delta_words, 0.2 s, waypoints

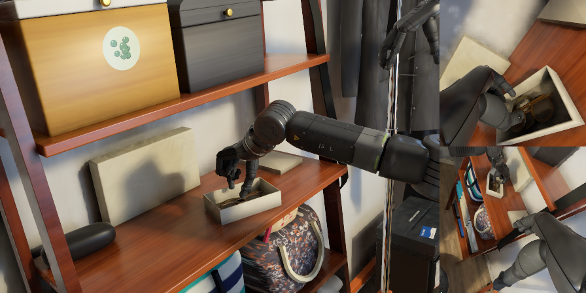R 436 193 966, 0 100 0, -100 0 0, 96, tips 15 -12 123, 21 106 124, 4 106 125, -13 107 122, -28 104 102. L -4 419 850, -23 97 0, 53 12 -84, 17, tips 15 -24 124, 15 -68 125, 6 -44 74, -10 -41 66, -22 -39 59. Camera 466, -4 34 94, 99 11 0

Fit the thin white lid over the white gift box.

R right 0 tipaway 0 L right 24 up 20 away 26 tipaway 2 cw 1 tipright 2 open 1t500500500i500500500m500500499r500500500l500500500
